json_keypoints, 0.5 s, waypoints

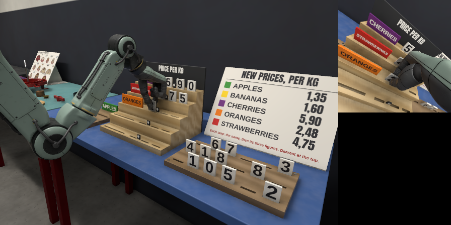R 624 82 129, 8 1 -100, 98 17 8, 0, tips 19 47 149, 22 67 151, 8 52 81, -14 49 73. Base. Camera 189 -633 369, 56 77 -31, 81 -58 2
{"arm": {"points": [614.2, 80.6, 248.3, 614.2, 80.6, 127.9, 633.8, 84.0, 129.5], "thumb": [19.3, 46.6, 149.0], "index": [21.7, 66.9, 151.0], "middle": [7.9, 52.4, 81.5], "ring": [-13.7, 49.2, 72.6]}, "base": [0.0, 0.0, 0.000]}

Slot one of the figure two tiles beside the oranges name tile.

{"arm": {"points": [613.9, 81.5, 245.7, 613.6, 81.4, 125.2, 633.3, 84.8, 126.9], "thumb": [19.3, 45.6, 149.1], "index": [21.6, 68.1, 151.1], "middle": [7.9, 52.1, 81.9], "ring": [-13.6, 49.2, 72.5]}, "base": [-0.2, 0.0, 0.000]}
